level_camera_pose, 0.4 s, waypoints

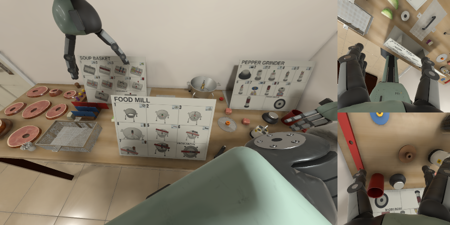R 660 458 294, -12 99 0, -99 -12 -7, 126, tips 0 -75 145, 23 103 129, 0 74 146, -23 103 129. L -212 173 338, 0 100 0, 89 0 45, 126, tips 0 76 145, 23 -74 147, 0 -74 147, -23 -74 147. Base. Camera 568, 0 77 64, 100 0 0
R665614324488599500401488493126t500500500i500500500m500500500r500500500 L447543335500600500589500545126t500500500i500500500m500500500r500500500 B500500500

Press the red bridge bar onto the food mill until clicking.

R680622312488599500401488499126t500500501
